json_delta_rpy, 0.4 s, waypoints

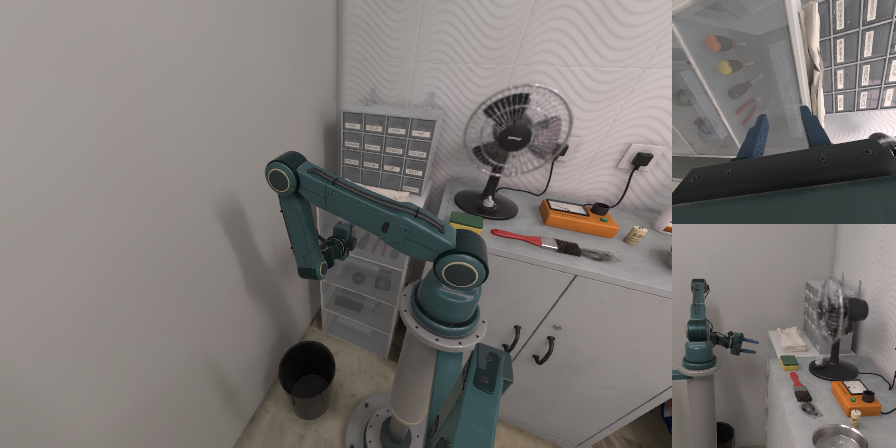R 310 -259 192, 0 -97 -22, 0 -22 97, 45. Camera 57 420 719, 35 -75 -57, -91 -42 0

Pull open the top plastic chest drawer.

{"arm": {"position": {"x": 0.9, "y": -27.3, "z": -10.3}, "rotation": {"roll": -2.6, "pitch": 0.2, "yaw": 0.1}}}
